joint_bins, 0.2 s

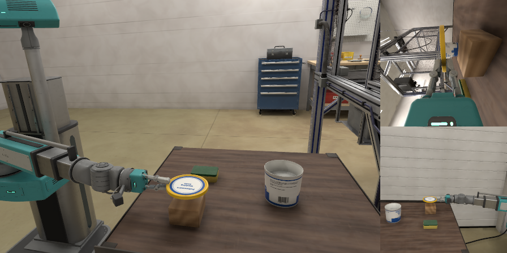R joints -73 78 57 83 -17 6, 232 783 900, 0 100 -3, 0 -3 -100, 9. Torso joints 407. Camera 820 1012 1267, -92 -23 -31, -23 97 -5

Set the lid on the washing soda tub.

128 128 128 129 128 127 0 127
